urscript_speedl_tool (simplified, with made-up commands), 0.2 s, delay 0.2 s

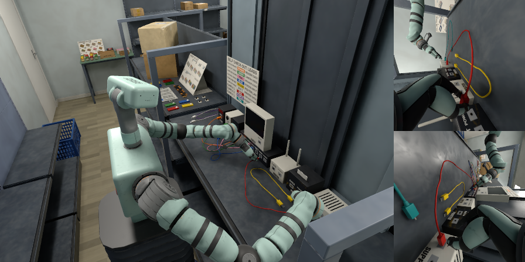R 383 796 667, 59 77 24, -37 0 93, 14, tips 13 21 104, 13 58 105, 5 37 62. L 252 809 985, 60 76 23, -37 1 93, 5, tips 13 -27 104, 13 -51 105, 5 -38 53. Base. Camera 882, -4 53 85, 100 7 0

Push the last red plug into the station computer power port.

right: speedl(in_tool([0.000, 0.000, 0.000, 0.00, 0.00, 0.00]), a=5)
right: rq_move(211)
right: set_thumb([0.000, 0.000, 0.000])
right: set_index([0.000, 0.000, 0.000])
right: set_middle([0.000, 0.000, 0.000])
left: speedl(in_tool([0.005, 0.000, 0.019, 0.03, 0.06, 0.03]), a=5)
left: rq_move(255)
left: set_thumb([0.000, 0.000, 0.000])
left: set_index([0.000, 0.000, 0.000])
left: set_middle([0.000, 0.000, 0.005])
set_base([0.000, 0.000, 0.00])
